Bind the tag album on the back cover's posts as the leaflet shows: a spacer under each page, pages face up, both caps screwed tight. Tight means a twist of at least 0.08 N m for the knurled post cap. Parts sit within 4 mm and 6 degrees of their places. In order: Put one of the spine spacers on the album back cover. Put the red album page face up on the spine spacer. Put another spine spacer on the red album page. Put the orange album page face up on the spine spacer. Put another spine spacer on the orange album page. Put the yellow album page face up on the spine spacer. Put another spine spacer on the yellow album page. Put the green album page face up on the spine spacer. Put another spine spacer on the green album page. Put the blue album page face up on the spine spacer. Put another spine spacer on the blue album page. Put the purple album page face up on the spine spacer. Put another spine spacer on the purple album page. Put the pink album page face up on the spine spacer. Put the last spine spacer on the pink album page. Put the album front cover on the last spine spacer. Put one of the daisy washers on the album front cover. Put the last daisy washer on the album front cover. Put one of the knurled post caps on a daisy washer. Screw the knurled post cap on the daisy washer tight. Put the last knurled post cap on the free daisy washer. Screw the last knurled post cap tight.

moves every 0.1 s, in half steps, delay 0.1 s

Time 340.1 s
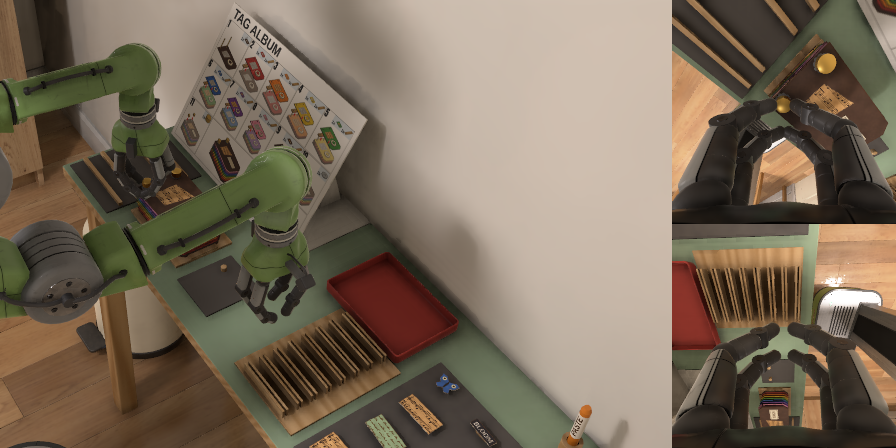C544 R499772482500600500419500441008t519488646i518512646m482512647r482488647e433716441 L437791564500600500596500472012t519513646i518485646m482496646r482506646e373718521

L486500509500600500500
L487500511500608500500
L490498514500610500500
L492500515500610500500
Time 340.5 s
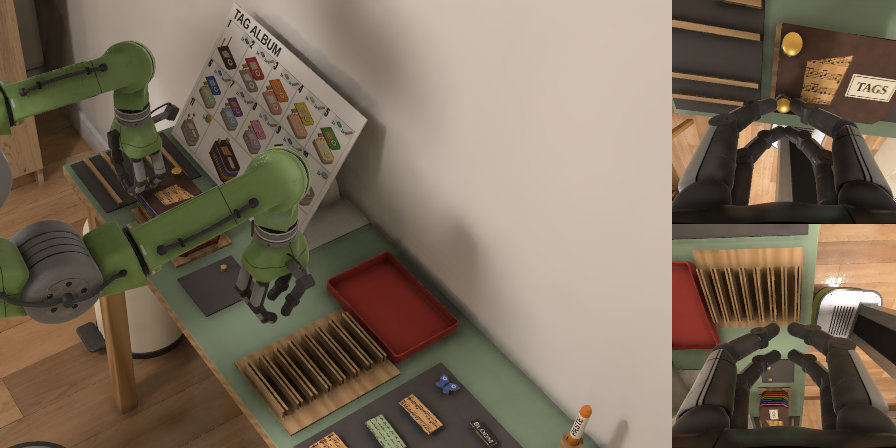C544 R498772482500600500419500441008t519488646i518512646m482512647r482488647e433716441 L434791566500600500551500414012t519513646i518485646m482496646r482506646e372721521

L495500516500610500500
L499500517500610500500
L503498516500610500500
L507498515500610500500
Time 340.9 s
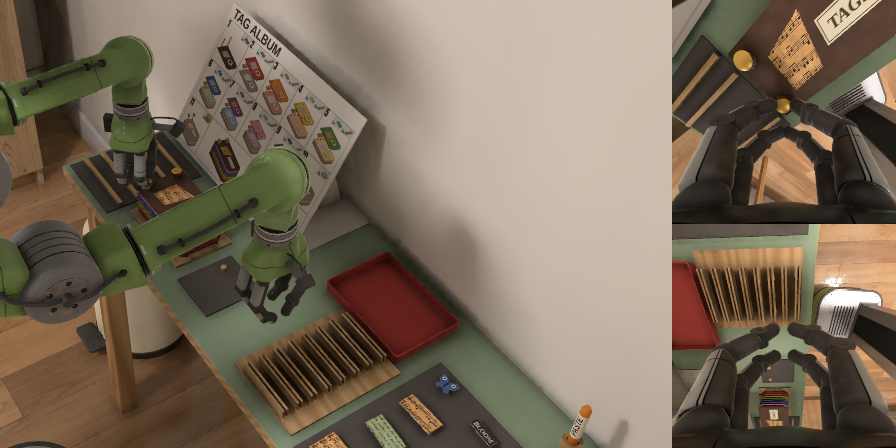C544 R498772482500600500419500441008t519488646i518512646m482512647r482488647e433716441 L434791570500600500470500405012t519513646i518485646m482496646r482506646e374723523

L511500513500610500500
L512500511500610500500
L515500508500610500500
L516500503500610500500
